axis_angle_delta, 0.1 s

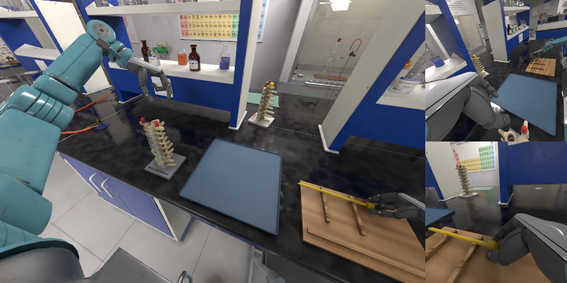R 571 -388 29, 0 70 -71, 100 0 0, 10, tips 15 29 124, 15 64 126, 7 44 74. L 501 398 327, -27 -38 -88, -82 57 0, 29, tips 15 -16 125, 15 -77 126, 7 -43 74. Base. Head 23 40. Camera 129 34 527, 71 30 -64, 40 -92 0

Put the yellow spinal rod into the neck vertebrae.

right position: 0.0 0.0 0.0; gripper: 0.7; thumb: 0.0 0.2 -0.1; index: 0.0 -0.4 -0.2; middle: 0.0 0.0 0.0
left position: 0.0 0.0 0.0; gripper: 2.9; thumb: 0.0 0.0 0.0; index: 0.0 0.0 0.0; middle: 0.0 0.0 -0.1
base: 0.0 0.0 0.0
